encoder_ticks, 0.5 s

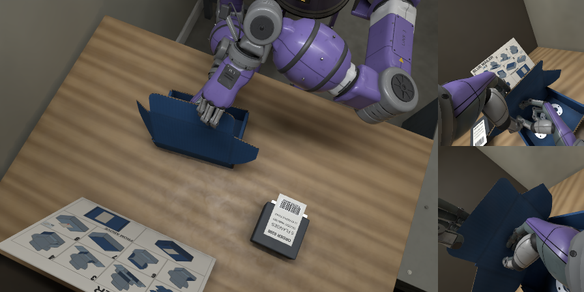R joints 26 5 -19 135 -23 -46 113, 522 -78 972, 77 64 -4, 64 -77 -9, 23, tips 15 27 125, 23 65 126, 6 66 126, -10 40 66. L joints 124 14 -68 107 61 -98 71, 493 -79 1074, 2 -6 -100, -97 25 -4, 61, tips 15 -9 124, 21 -87 126, 4 -84 125, -13 -85 121. Torso joints 368. Base. Camera 784 54 1792, -27 -12 -96, -38 92 -1
2341,2101,1834,3581,1792,1522,3332,23,15,27,125,23,65,126,6,66,126,-10,40,66,3453,2206,1278,3261,2741,928,2860,61,15,-9,124,21,-87,126,4,-84,125,-13,-85,121,368,0,0,2048

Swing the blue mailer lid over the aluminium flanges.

2343,2102,1834,3580,1793,1521,3331,26,15,27,125,24,69,127,6,66,126,-10,40,66,3446,2206,1276,3302,2740,912,2893,58,15,-10,124,22,-80,126,4,-84,125,-13,-85,121,368,0,0,2048
